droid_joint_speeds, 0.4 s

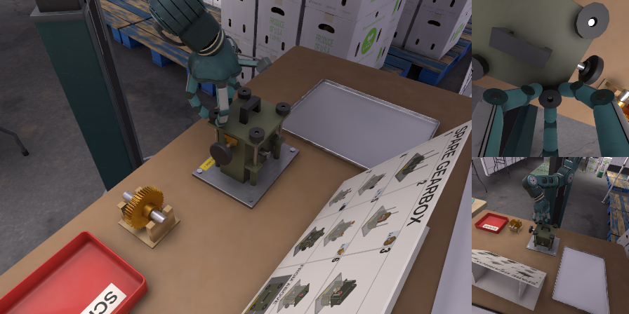R joints 83 18 78 37 -114 70, 188 -359 165, 0 0 -100, -79 -62 0, 27, tips 0 -21 152, 19 11 152, -19 11 153. Torso joints 839. Base. Camera 120 -893 571, 14 69 -70, 98 -19 1

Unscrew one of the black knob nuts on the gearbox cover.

[0.00, 0.01, -0.01, 0.00, 0.00, 0.00, 0.78, 0.000, -0.012, -0.001, 0.008, 0.004, -0.001, -0.007, 0.004, -0.001, -0.001, 0.000, 0.000, 0.000]
